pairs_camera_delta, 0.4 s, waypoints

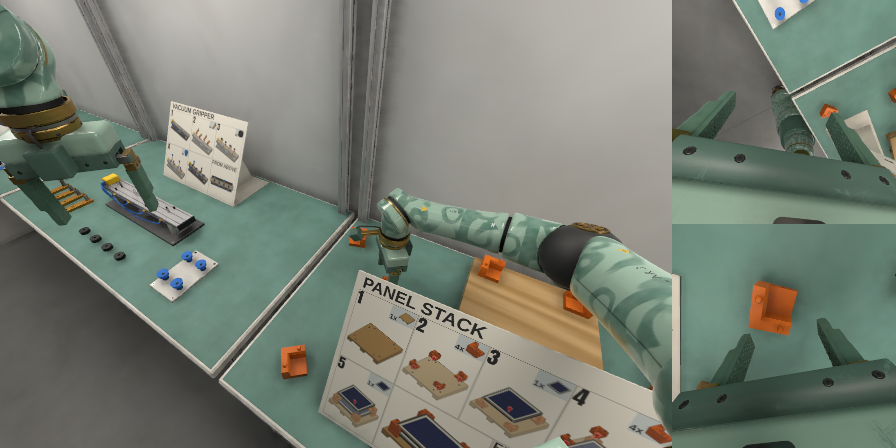R 130 128 703, 0 75 66, -11 -66 74, 76. L -345 -23 412, 0 75 67, 96 -18 20, 110. Base. Camera 618, 0 -75 -66

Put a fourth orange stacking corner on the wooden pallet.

R: position x=-10 y=+15 z=-5 rotation rx=+0.3 ry=+17.9 rz=+15.6 | L: position x=+0 y=+0 z=+0 rotation rx=-0.3 ry=+0.0 rz=+0.0 | base forward=+0 left=+0 turn_left=+0.0
